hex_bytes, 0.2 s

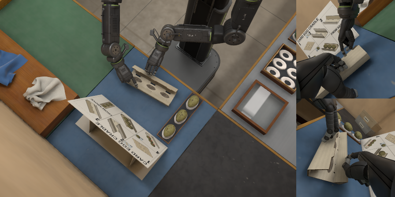R -90 1385 558, 2 100 -2, 59 -3 -81, 0, tips 27 66 79, 24 95 101, 5 34 54, -8 32 49, -18 31 46. L 23 1365 617, -8 99 -14, 51 16 84, 55, tips 13 -5 104, 18 -71 105, 3 -73 105, -11 -74 102, -23 -76 91. Base. Camera 1419, 1 95 31, 100 -1 0

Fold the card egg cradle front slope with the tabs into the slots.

800800800800800800FFF80080080080A7F48058008008008008008008008008007FD7D28108008008004BB8008008007FE7EA800800800800800800800800800800800800800
